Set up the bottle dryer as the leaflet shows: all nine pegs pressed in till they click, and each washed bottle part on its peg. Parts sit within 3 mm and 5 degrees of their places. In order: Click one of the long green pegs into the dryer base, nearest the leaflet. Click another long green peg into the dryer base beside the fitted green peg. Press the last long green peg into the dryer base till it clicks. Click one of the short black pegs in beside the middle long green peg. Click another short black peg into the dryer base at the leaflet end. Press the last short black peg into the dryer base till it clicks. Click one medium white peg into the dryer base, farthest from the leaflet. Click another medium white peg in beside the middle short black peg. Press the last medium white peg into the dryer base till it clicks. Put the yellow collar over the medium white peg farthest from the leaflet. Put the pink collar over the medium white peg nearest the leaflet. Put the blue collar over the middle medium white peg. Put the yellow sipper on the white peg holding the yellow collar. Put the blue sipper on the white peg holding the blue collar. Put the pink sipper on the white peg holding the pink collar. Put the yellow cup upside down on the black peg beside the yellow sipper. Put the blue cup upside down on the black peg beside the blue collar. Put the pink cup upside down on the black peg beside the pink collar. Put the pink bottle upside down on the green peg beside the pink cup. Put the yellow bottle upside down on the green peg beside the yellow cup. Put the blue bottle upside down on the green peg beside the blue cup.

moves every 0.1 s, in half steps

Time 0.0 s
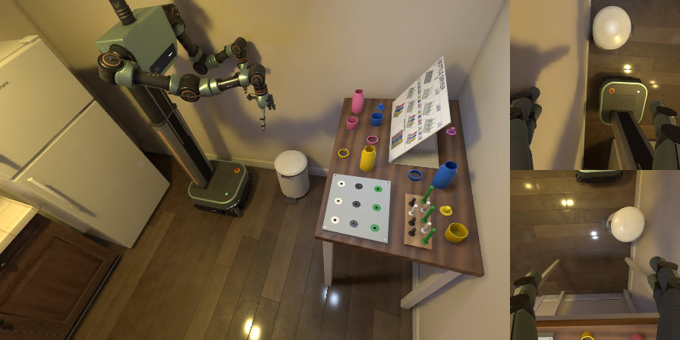C551 R470706491499600499531501595126t500425646i512574647m488574647e391648496 L443717589502600500468501405126t500575645i512426647m488426647e373684618

R496498498 L498498499
R492500494
R487502485500502500500
R479504474500506500500
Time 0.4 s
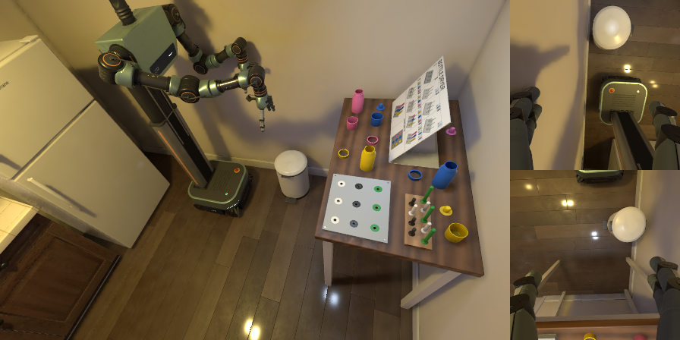C551 R469706489498600499532501595126t500425646i512574647m488574647e390650496 L443717589501600500468501405126t500575645i512426647m488426647e373684618

R473506465500508500500
R466510455500510500500
R459514442500512500500
R455518436500514500500
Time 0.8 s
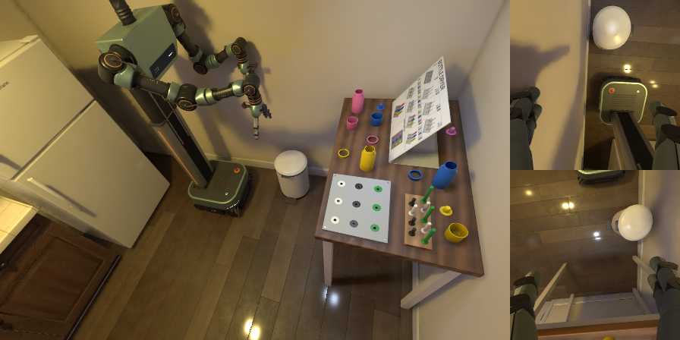C551 R462708481498600499539501592126t500425646i512574647m488574647e385657493 L443717589501600500468501405126t500575645i512426647m488426647e373684618

R457518437500514500500
R453518442500512500500
R446514447500512500500
R439514452500514500500
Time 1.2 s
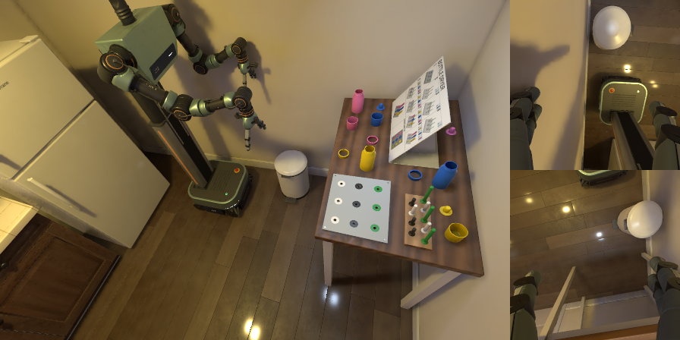C551 R451713467499600500549501587126t500425646i512574647m488574647e377665487 L443717589501600500468501405126t500575645i512426647m488426647e373684618

R433512459500516500500
R431510469500516500500
R426510473500516500500
R425508477500514500500
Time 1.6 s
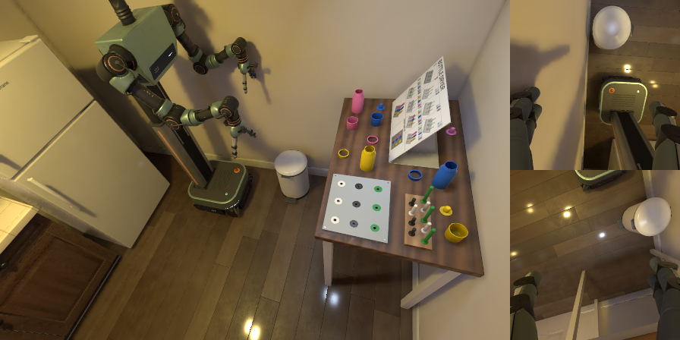C551 R438715460499600500558501581126t500425646i512574647m488574647e364675483 L443717589501600500468501405126t500575645i512426647m488426647e373684618

R425506481499514502500
R424506483499514502500
R424506483500514500500
R421506484500514500500
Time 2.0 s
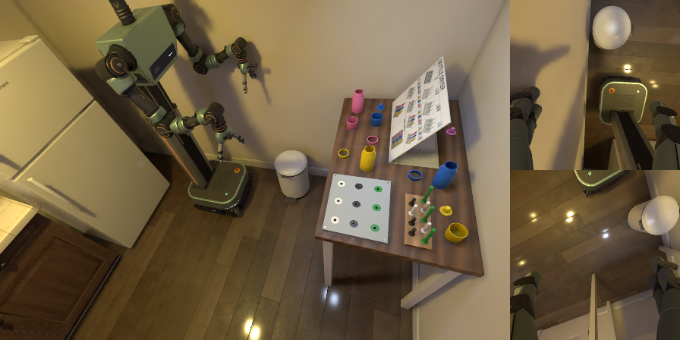C551 R420717456499600499567501574126t500425646i512574647m488574647e349681479 L443717589501600500468501405126t500575645i512426647m488426647e373684618

R426504484500514500500
R424504483501514503500
R423504485501514503500
R423506485500514500500
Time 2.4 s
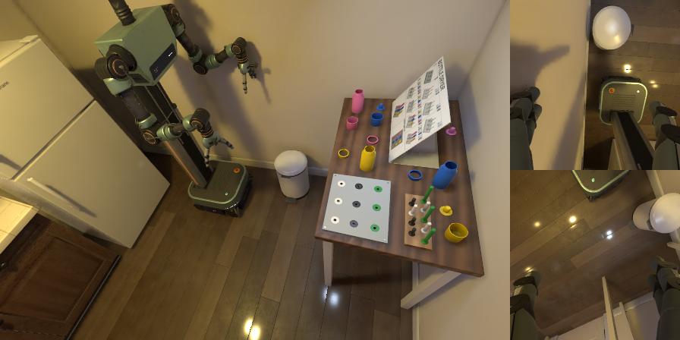C551 R403718453499600500575501566126t500425646i512574647m488574647e333683473 L443717589501600500468501405126t500575645i512426647m488426647e374684618

R426506484500514500500 L497498501
R424506483500516500500
R424506483500514500500
R429506486502512501500
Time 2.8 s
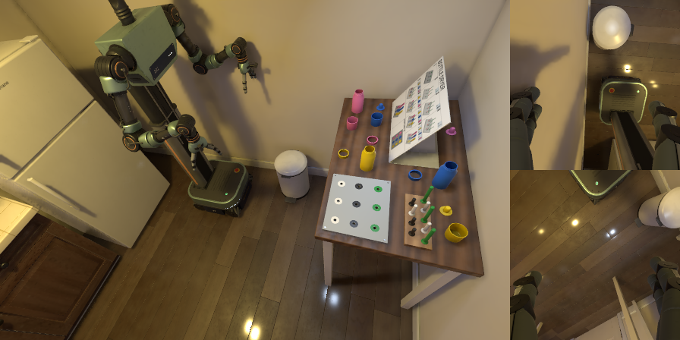C551 R389720449499600499581501559126t500425646i512574647m488574647e313680462 L443717589501600500468501405126t500575645i512426647m488426647e373684618

R441504489502512501500
R454502493500510500500
R469502496500506500500
R481500498
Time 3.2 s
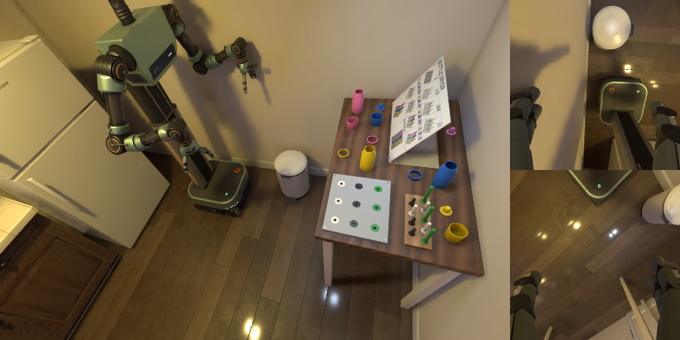C551 R378721447499600500585501553126t500425646i512574647m488574647e300672453 L443717589502600501468501405126t500575645i512426647m488426647e374684618

R491498500
hold
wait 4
R497498501
hold
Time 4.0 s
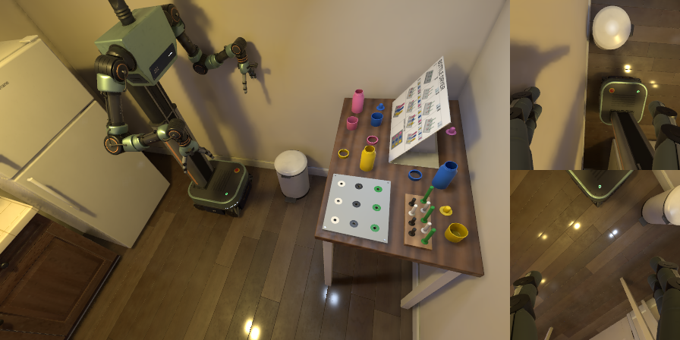C551 R378721447498600500585501553126t500425646i512574647m488574647e299671451 L443717589502600501468501405126t500575645i512426647m488426647e374684618

hold
hold
R497492501 L499494502
R497478501e501482498 L499480502e501482498
R499462502e502464501 L499462502e501464498
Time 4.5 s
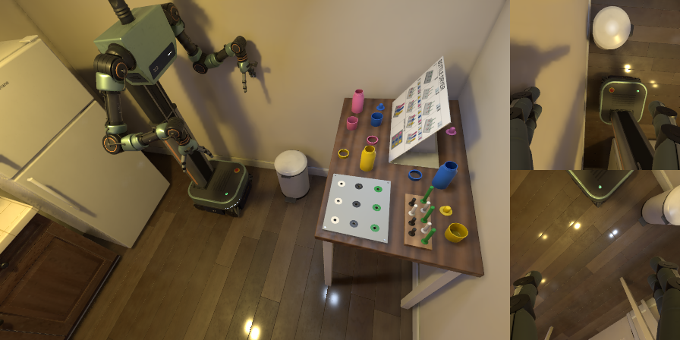C551 R378719447498600500585501553126t500425646i512574647m488574647e299669451 L443715589501600501468501405126t500575645i512426647m488426647e374683618

R499450502e501456498 L497450501e501456498
R496448503e501456494 L497448501e503458499
R497454501e502458496 L499454502e503460499
R499464502e500462504 L499464502e498460499
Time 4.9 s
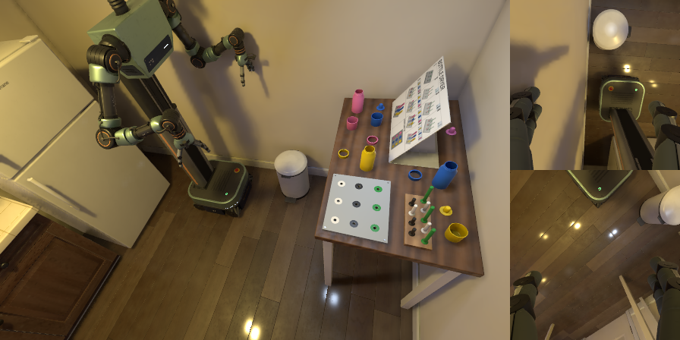C551 R378707447499600500585501553126t500425646i512574647m488574647e299659450 L443704589502600501468501405126t500575645i512426647m488426647e374674618

R499478502e501472512 L499478502e494466499
hold
L497498501
hold
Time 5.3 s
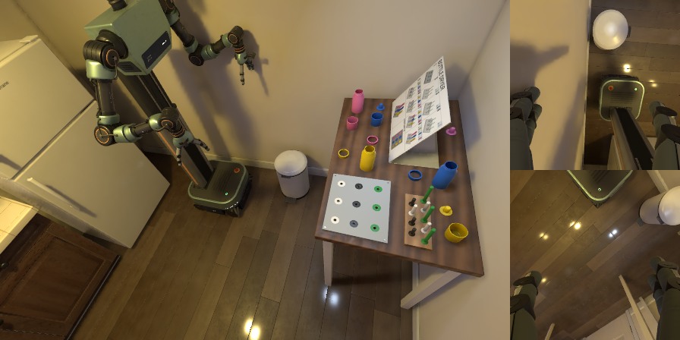C551 R378706448498600500585501553126t500425646i512574647m488574647e299656451 L443702589501600501468501405126t500575645i512426647m488426647e373669618

hold
hold
B501498500
B506493500
B512485500
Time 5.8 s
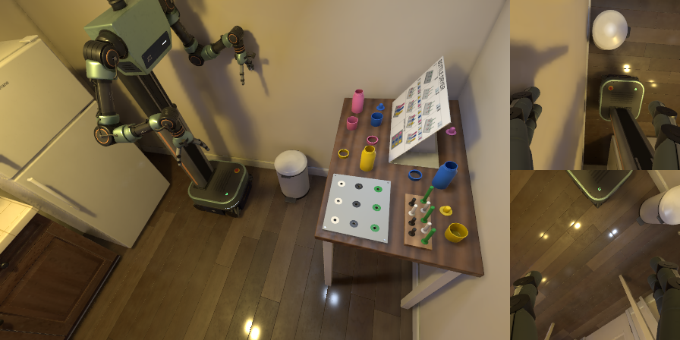C551 R378705447499600500585501553126t500425646i512574647m488574647e299656450 L443702588502600500468501405126t500575645i512426647m488426647e374669617

B518476500
B524468500
B529462501
B534457501
